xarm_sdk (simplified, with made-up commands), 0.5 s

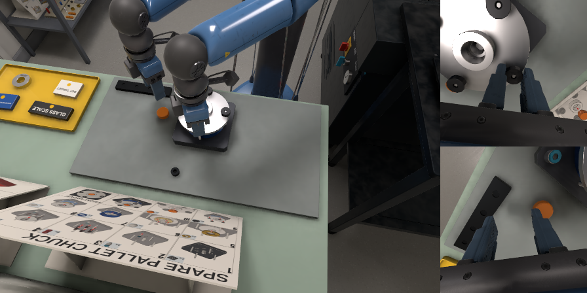R 446 -280 79, 0 0 -100, 61 79 0, 50. L 540 -120 99, 0 0 -100, 86 50 0, 24. Base. Camera 853 40 659, -44 -14 -89, -29 96 -1
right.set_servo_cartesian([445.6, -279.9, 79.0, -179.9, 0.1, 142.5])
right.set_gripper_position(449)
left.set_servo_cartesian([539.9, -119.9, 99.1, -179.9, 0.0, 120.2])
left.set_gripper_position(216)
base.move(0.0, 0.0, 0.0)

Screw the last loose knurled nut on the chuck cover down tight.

right.set_servo_cartesian([445.6, -279.7, 79.0, -179.9, 0.1, 142.5])
left.set_servo_cartesian([539.4, -119.1, 98.8, -179.8, 0.0, 84.4])
left.set_gripper_position(346)
base.move(0.1, 0.1, 0.0)
